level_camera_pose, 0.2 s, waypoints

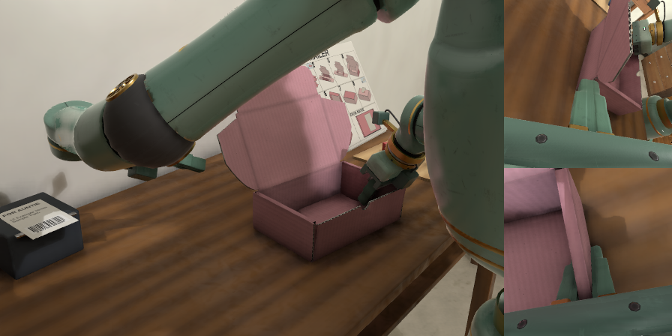R 223 443 927, -33 86 40, 77 0 64, 9. L -92 333 820, 78 44 44, 62 -46 -64, 0. Base. Camera 463, 0 38 92, 100 0 0
R556611482467586540577500564009 L477583455578544544562454436000 B500500500

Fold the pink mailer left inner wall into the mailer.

R556612482466584542578500563000 L477583456579543542560454435000
